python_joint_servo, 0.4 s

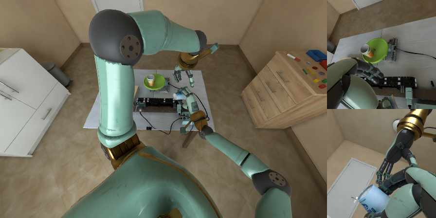R joints 78 -4 71 79 -70 36 -13, 385 241 979, 18 90 -40, 35 33 88, 35, tips 12 14 105, 18 61 105, 4 62 105. L joints 161 8 2 96 -32 -58 102, 420 249 1038, 14 -32 -94, -11 -94 31, 68, tips 12 1 104, 18 -79 105, 3 -80 106. Torso joints 655. Camera 104 53 1382, 36 39 -85, 73 -69 0
right.servo_j([1.360, -0.065, 1.243, 1.374, -1.215, 0.627, -0.228])
right.gripper.move(0.035)
right.move_thumb(0.012, 0.014, 0.105)
right.move_index(0.018, 0.061, 0.105)
right.move_middle(0.004, 0.062, 0.105)
left.servo_j([2.812, 0.146, 0.031, 1.675, -0.553, -1.006, 1.780])
left.gripper.move(0.068)
left.move_thumb(0.012, 0.001, 0.104)
left.move_index(0.018, -0.079, 0.105)
left.move_middle(0.003, -0.080, 0.106)
torso.move(0.655)

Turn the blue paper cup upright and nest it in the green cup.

right.servo_j([1.542, -0.140, 1.056, 1.221, -1.786, 0.785, -0.124])
right.gripper.move(0.034)
right.move_thumb(0.013, 0.014, 0.105)
left.servo_j([2.794, 0.079, 0.100, 1.542, -0.534, -1.283, 1.636])
left.move_thumb(0.013, 0.001, 0.104)
left.move_index(0.018, -0.080, 0.105)
